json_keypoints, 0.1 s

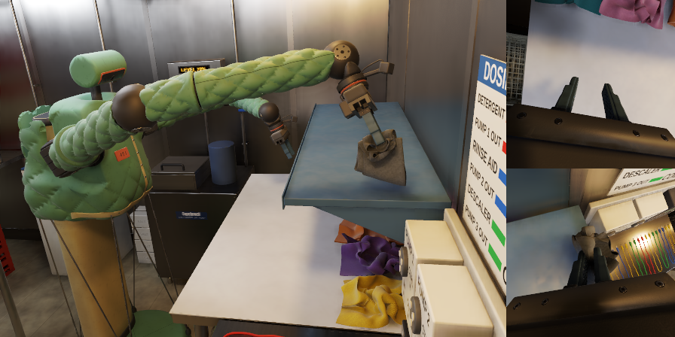R 1105 -415 1371, 45 -38 -81, -12 -92 37, 12. L 733 360 1069, 42 0 -91, 0 -100 0, 40. Base. Camera 1105 -1336 1646, -29 89 -34, 96 28 -8
{"right": {"points": [1051.0, -368.4, 1467.4, 1106.8, -399.9, 1364.7, 1103.1, -429.1, 1376.5]}, "left": {"points": [681.7, 360.2, 1177.5, 732.6, 329.5, 1068.9, 732.7, 389.8, 1068.7]}, "base": [0.0, 0.0, 0.000]}

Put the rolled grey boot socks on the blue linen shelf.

{"right": {"points": [1073.8, -367.8, 1455.3, 1129.1, -403.2, 1354.0, 1125.9, -427.7, 1364.3]}, "left": {"points": [681.7, 360.3, 1177.5, 732.6, 329.4, 1069.0, 732.8, 389.8, 1068.7]}, "base": [-0.2, 0.0, 0.000]}
